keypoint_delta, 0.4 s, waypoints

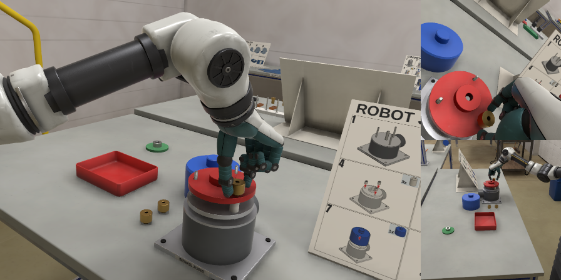R 62 236 475, -1 100 -2, 67 2 74, 18, tips 15 24 124, 15 70 126, 7 43 73, -10 41 63, -22 39 58. Base. Camera 387, 3 33 94, 100 -8 0

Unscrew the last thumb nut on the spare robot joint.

R499500500486500521518499482t500501500i500499500m500500501r500500503l501500500 B500500500
